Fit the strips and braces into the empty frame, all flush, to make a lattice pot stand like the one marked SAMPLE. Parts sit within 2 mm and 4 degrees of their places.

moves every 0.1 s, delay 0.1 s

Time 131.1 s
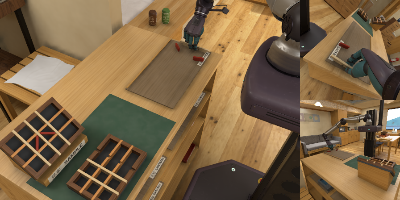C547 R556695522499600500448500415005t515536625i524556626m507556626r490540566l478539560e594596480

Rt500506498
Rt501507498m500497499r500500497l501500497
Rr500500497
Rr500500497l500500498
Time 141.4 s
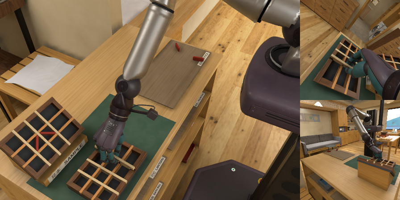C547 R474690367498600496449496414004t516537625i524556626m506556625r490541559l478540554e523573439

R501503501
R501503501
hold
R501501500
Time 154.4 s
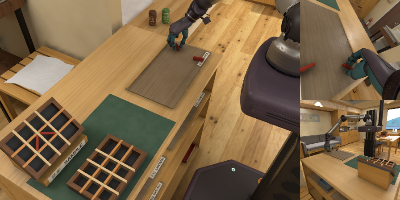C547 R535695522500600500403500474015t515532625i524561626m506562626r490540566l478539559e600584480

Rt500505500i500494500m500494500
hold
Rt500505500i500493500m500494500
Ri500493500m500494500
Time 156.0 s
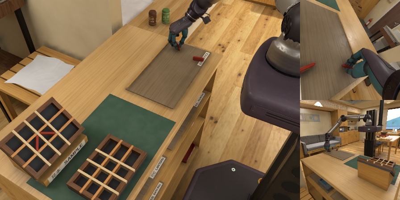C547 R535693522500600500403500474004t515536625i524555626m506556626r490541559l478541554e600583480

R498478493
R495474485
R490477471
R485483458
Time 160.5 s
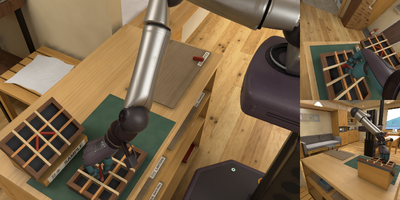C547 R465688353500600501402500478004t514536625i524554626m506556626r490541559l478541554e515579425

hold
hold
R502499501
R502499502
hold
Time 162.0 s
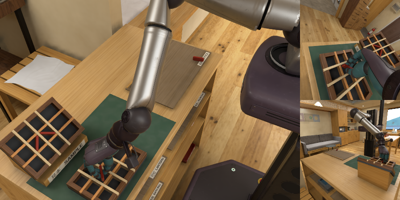C547 R466688353498600499402498481004t514536625i524554626m506556626r490542559l478541554e516581427

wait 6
Rt502509498m500497499
R502500500
hold
hold
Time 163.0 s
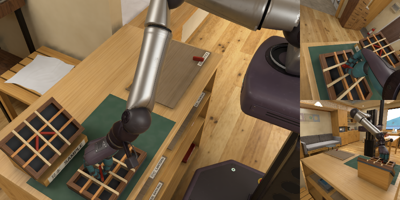C547 R465688353498600499402498481004t514536625i524554626m506556626r490542559l478541554e516582427

hold
R501500501
hold
R501501501
R501501500
R501502500
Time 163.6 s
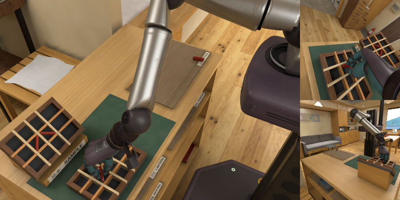C547 R465689353498600499402498481004t514536625i524554626m506556626r490542559l478541554e516582426

R501502500
R501503501
R501503500
hold
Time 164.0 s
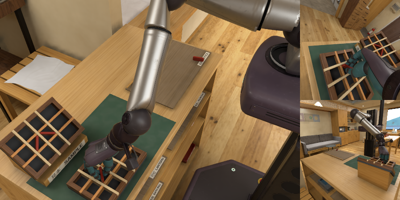C547 R465690353498600499402498481004t514536625i524554626m506556626r490542559l478541554e515583426

hold
R501499500
hold
hold
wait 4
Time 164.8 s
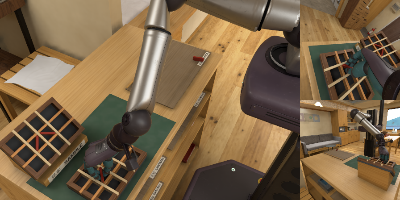C547 R465690353498600499402498481004t514536625i524554626m506556626r490542559l478541554e515583426

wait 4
Rt502508498i499496499m500497499
Rt501504499i499498499m500499499
R501499501t500499500i500501500m500501500
Rt500497500i500503500m500503500
Rt500497500i500503500m500504500
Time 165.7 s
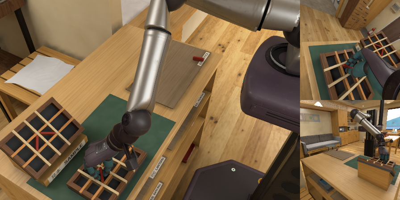C547 R465690353498600499402498481005t515535625i524555626m506556626r490542559l478541554e515583426

Ri500503500m500503500
Rm500503501
Rt500499500i500506500m500505501r500500502l500499502
R501499500t500500499i500507499m500505500r500498503l501498503
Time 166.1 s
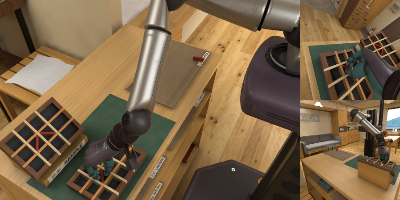C547 R465690353498600499402498481010t514533625i524557626m506558625r490542559l478541554e515583426

Rm500505500r500498504l501499504
Rt501499499i500506500m500505500r500498503l501499503
Ri500505501m500505501r500500502l500500502
R501499500t500497500i500505501m500506501r500500502l500500502
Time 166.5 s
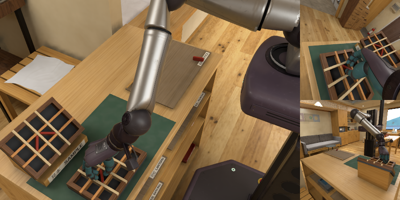C547 R465690353498600499402498481016t515532624i523563625m506562624r490539564l479539558e515583426

R501499500t500498500l500500501
R501498500m501504501r500500502
Ri501501500
R501497500i500498500m501501500
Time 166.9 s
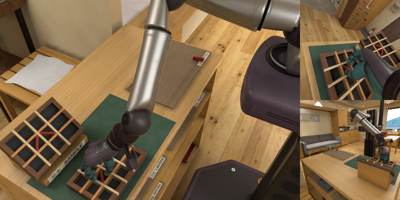C547 R465690353498600499402497481022t515530624i524567625m506567625r490540566l479539559e515582426

Ri500497500m500498500
Ri500497500m499496500
Ri500498500
hold
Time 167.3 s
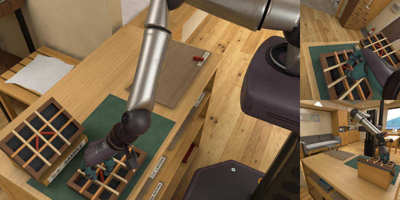C547 R465689352498600499402498481020t515530624i524565625m506565626r490540566l479539559e515582426

hold
R501495501
R502491501
R503485504500501500500
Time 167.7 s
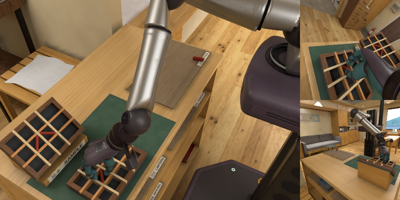C547 R465688353498600499402498481019t515530624i524564625m506564626r490540566l479539559e515581426

R506481508500503500500
R512480518500507500500e508485516
R519482530500511500500
R526487542500515500500
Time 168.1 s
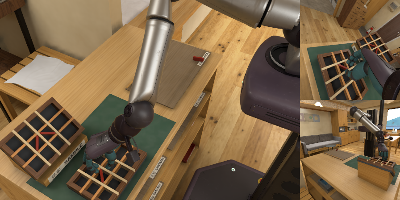C547 R468682357498600499401498488019t515530624i524564625m506564626r490540566l479539559e518576430

R531493550500519500500e519495535
R533497554500521500500
R534499554500522500500t500499500e522502536
R534500554500522499500
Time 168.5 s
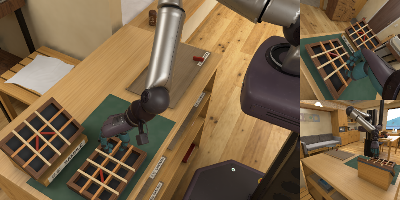C547 R479681374497600499401497510019t515530624i524564625m506564626r490540566l479539559e525575442

R534501554500522499500
R534500555500521499500e527500533
R534499556500521500500
R534499557500522500500
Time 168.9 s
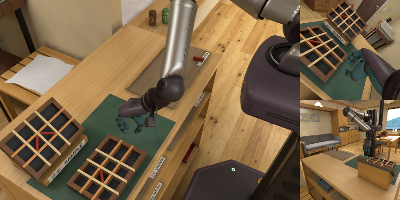C547 R490681392498600500406498534020t515529624i524564625m506564626r490540566l479539559e534575453

R534500556500522500500i500501500m500501500e532498530
R534500555500522499500
R535500555500521499500e536497528
R536500555500522499500
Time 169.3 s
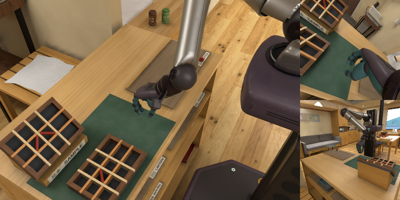C547 R501681411498600500418499557021t515529624i524565625m506565626r490540566l479539559e545573463

R537500556500522499500e541495526
R536500556501522499500
R536500556501521500500e545492522
R536500556501521500500
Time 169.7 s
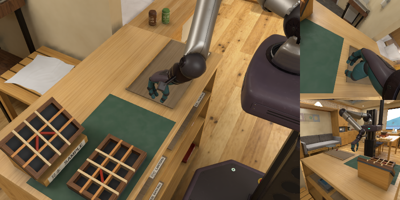C547 R513681429499600500434499575021t515529624i524565625m506565626r490540566l479539559e559571471

R536500556500522500500e547490517
R535500555500522499500
R534500555500522499500e545488511
R534499555500522499500
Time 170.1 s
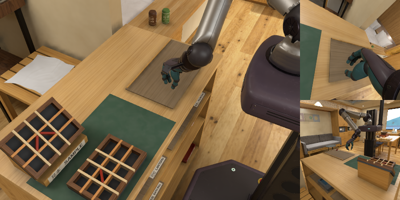C547 R525681448499600500455500589021t515529624i524565625m506565626r490540566l479539559e574567476

R535498556500522500500
R535497556500522500500e542485504
R535498556500521500500
R535500555500521499500e537490501
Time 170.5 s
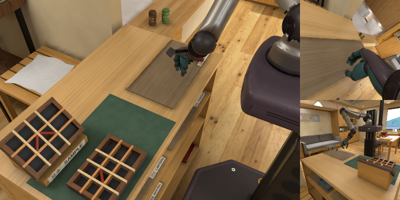C547 R536681466499600500479500598021t515529624i524565625m506565626r490540566l479539559e589562477

R535502555500521499500
R534504555500522499500
R532506554500522500500e525499499
R530509550501520500500
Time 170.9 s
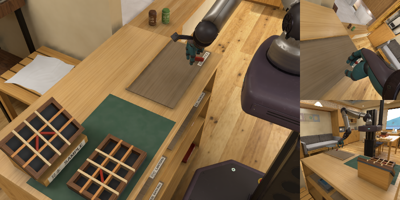C547 R547682482500600500500500600021t515529624i524565625m506565626r490540566l479539559e596560477

R527510545501517500500
R523511536500514500500
R517512528500511500500e508511503
R512512518500507500500
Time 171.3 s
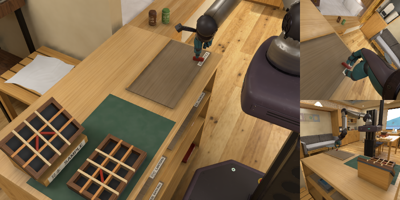C547 R556686498500600500521500598021t515529624i524565625m506565626r490540566l479539559e603562477

R507511510
R504507503501502499500
hold
hold
